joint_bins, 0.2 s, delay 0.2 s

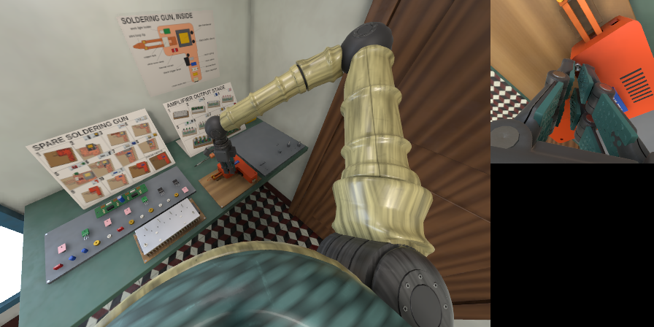R joints 121 40 45 120 -78 -67 -166, 608 -196 873, -8 -12 -99, 80 -60 0, 8. Torso joints 606. Base. Head -27 47. Camera 122 -37 1455, 61 -30 -73, -45 -89 0

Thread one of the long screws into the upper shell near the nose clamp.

130 127 125 127 138 133 182 0 128 128 128 128 128 128
